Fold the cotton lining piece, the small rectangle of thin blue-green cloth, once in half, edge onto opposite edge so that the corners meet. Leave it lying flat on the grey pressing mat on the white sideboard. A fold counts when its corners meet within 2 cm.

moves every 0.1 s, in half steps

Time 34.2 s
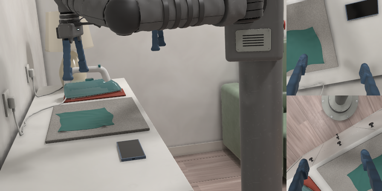C514 R513552659500600500478500402124e549507731 L441559576500600500478500402124e487511508

R500500500500500500493 L500500500500500500493
R487500487500498502500 L495500505500498500500
R468500466501494504482 L488500511500494500482
R444502441501492506500 L480502519500492500500
R425504418502488508471 L473504524502488500476
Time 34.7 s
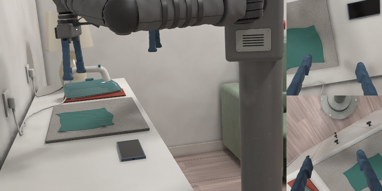C514 R508552653498600500481500402097e545507728 L439559577500600500481500402101e487510510

R412508407500486510500e422498415 L468508530502486500500
R406514400500484510488e425504408 L466512532502484500488
R406520400501484512500e430508405 L467518534502484502500
R406526398501482512488e436510404 L466522532500482502487
R406534400501482514500e442514404 L466528530500482502500
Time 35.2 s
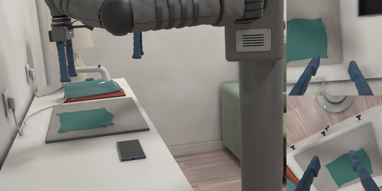C514 R490556634492600501491500400071e531506710 L433562583500600501492501400070e484511517

R407540402501480514486e449516407 L466534532502482502486
R410550405499480515500e456518409 L466542532502482502500
R412558407500480516487e462512412 L468550530502482502486
R417570410500480516500e467514417 L470560529502480502500
R420580415500480516492e472528420 L471568527502480502492
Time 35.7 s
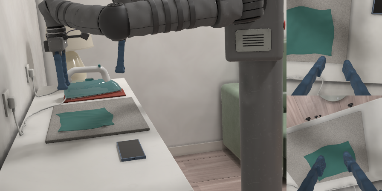C514 R473566616484599500504501400038e522508692 L426571589500600502504502400037e482515525

R428590422500480516500e477532425 L475580524502480502500
R434600431500480516500e483540432 L476588522502480502500
R442610439501478516500e489548441 L480596519502480502500
R450620450501478516500e493548450 L481602516502480502500
R463618461501480514500 L487600513502482502500
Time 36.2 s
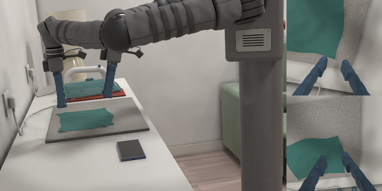C514 R461586604475597499518503402036e518516678 L422589593500600503518503402034e481524532

R476606473499484513500 L492592508500484502500
R486578485498488509500 L495568505
R494548491 L497540503500494502500
L498518500
hold
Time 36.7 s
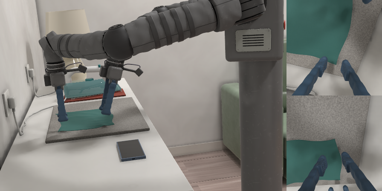C514 R458598601471596497524504403036e518523675 L421600594499600504523504403034e482530534

hold
hold
R500506502 L500504500
R500526502 L500526500
R502550502 L500550500
R502560500e501518487 L500562500
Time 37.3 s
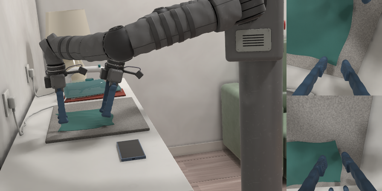C514 R458602601471596496524504403036e518525675 L421603594499600504524504403034e482532535

R502558498500500500491e501514487 L500558500500500500492
R500544500 L500542500
R500530500500502500482 L500530502500500502483
R499518504 L499518504
R499508506500500500491 L497510507500500500491
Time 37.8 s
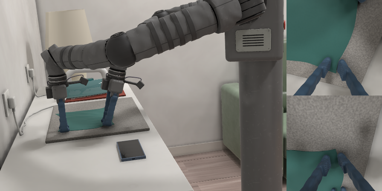C514 R458610601471596497523504403018e519527673 L421611594499600504524504403017e483536536

R496508511 L498508511500500500500
R497506513500500500495 L496508511500500500495
R495508515 L497508515500500500495
R496506517 L497508515
R496508517 L498510517
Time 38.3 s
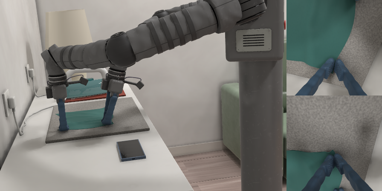C514 R458610602470595496523504403000e519527674 L421611596499600504524504403002e483536538

R496508517 L497512515
R495508515 L499512513
R496508511
hold
hold
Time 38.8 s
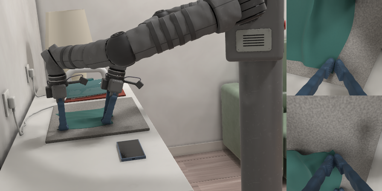C514 R458610604471595496523503403000e519527675 L420611597499600504524504403002e483536540

R497494507502500500514
R497480507502500500540
R497462507
R500450500
R500458500 L502512508
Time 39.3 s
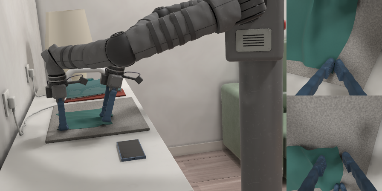C514 R457605605470595497523504403040e519524676 L420611597498600504524504403002e483536540

hold
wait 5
L503510505
hold
hold
hold
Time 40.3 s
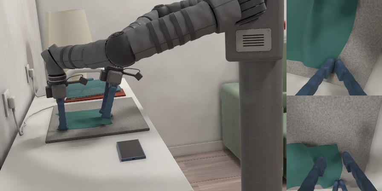C514 R457603605471596497523504403040e518522677 L420611597498600504524504403002e483536540

R495518495498502500493
R492534492496504499500
R494544489496504499500
R496542493e505536493
R497532497498502500492
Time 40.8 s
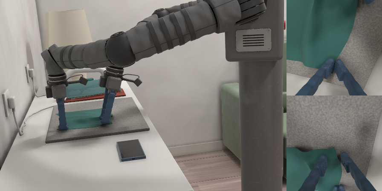C514 R457609603471596496521502402028e519526675 L420611597498600504524504403002e483536540

R498522500498500500484
R497512505
R497508507500500500492
R496510511500500500500
R496508511500500500495
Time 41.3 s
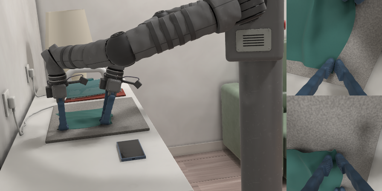C514 R456610604471596496521502402004e519528675 L420611597498600504524504403002e483536540

R497510515
R495508515
R496510517
R496510517
hold
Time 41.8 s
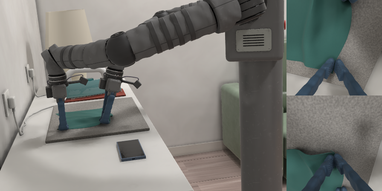C514 R456610606471595495522502402000e519528677 L420611598498600504524504403002e483536540

hold
hold
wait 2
R498508509500500500518
R499506506500500500534
R500504500
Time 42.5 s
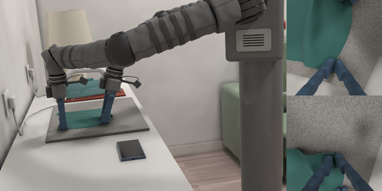C514 R456610606471595494522501402016e519528677 L420611598498600504524504403002e483536540

R501500496502502498536
R503490497505502493500
R506478501505500485500
R511464502507498476500
R515458501509498467500
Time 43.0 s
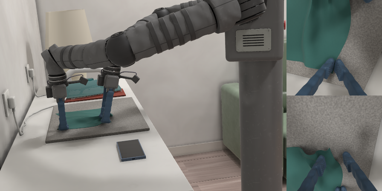C514 R457606606478598497522502402042e518525674 L420611598498600504524504403001e483536540

R515464501509498465500
R514472499507498468500
R508484500505498476500
hold
hold
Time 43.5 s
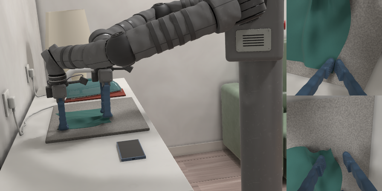C514 R459602606496600501523502403042e517520666 L420611598498600504524504403002e483536540

hold
hold
hold
R499506504
R498514511
R496530517
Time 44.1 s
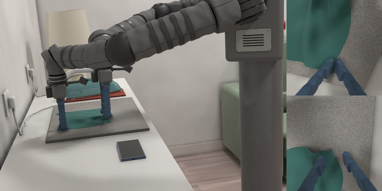C514 R459603607496600502523502403042e517520665 L420611598498600504524504403002e483536540

R495542522
R494544518
R496540511500500500493
R497532505
R502526502500500500486
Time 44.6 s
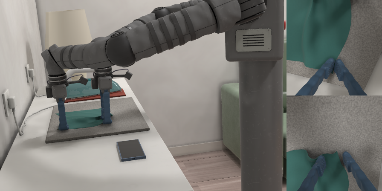C514 R458610609496600502523503403042e517524666 L420611598498600504524504403002e483536540

R500520502
R499512506498500500479
R499510506
R499510506498500500493
R498510509
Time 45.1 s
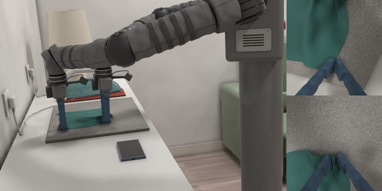C514 R457611611495600502523503403014e518525667 L420611598498600504524504403001e483536540

R499510506498500500494
R498510511
R499510506498498498495
R498510509
R498510509
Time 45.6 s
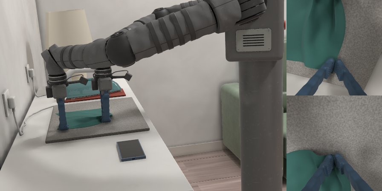C514 R457611612496600501524502403003e518525668 L420611598498600504524504403001e483536540

R498512511500500500500
R498512511
R498512511
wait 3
R498512509
hold
hold
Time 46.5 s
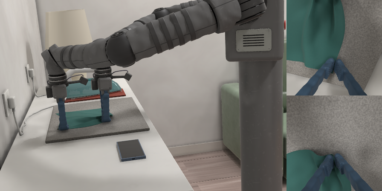C514 R457611613496600501524502403002e518525669 L420611598498600504524504403001e483536540

hold
R498510509 L502508502
R497496513500500502500 L500492508502500500500
R494478520499502504500e502492528 L498472517505500503500
R494458528 L494446530510500506500
R493440532497502507500 L491426541514500507500
R490432539497502507500 L486416550516500509500
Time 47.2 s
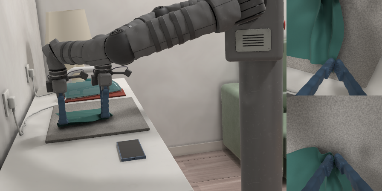C514 R456606617493600500523502403003e518523674 L419605602496600508523509403000e482534539

R489434545498502509500 L486416558516500509500
R489436552498502509500 L484420567519500510500
R489442554496502509500 L483426573519500510500
R487452554495502507500 L483440571519500510500
R488464550497502507500 L484452567517500511500
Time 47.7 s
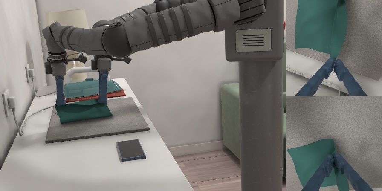C514 R454594626487599498521501402003e520515686 L416590614490597520523522405000e481529541

R491476535 L490470547
R496488519 L494486528
hold
R498500502500500500500
hold
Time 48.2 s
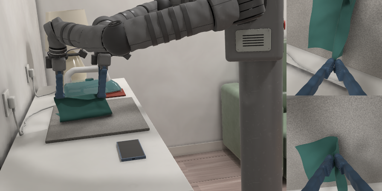C514 R453591631485599498521501402003e521513690 L415586620486596524522527406000e481528544

R500500500
hold
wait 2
R496496517498500502500 L496496519505500503500
R492492537497502505500 L491492543510500506500
R488494556497502507500 L484494569514500509500
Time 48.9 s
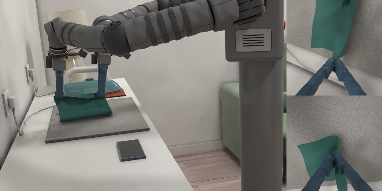C514 R452591633484599497520501402002e522513692 L414585624485595527521530407000e481529544

R484502569496502509500e523512556 L480504586519500510500
R483514573496502509500e525522558 L479520591521500512500
R483528573496502509500 L479534593521500514500
R484538569496502509500 L480548586519500514500
R486548565496502511500 L481558580519500514500
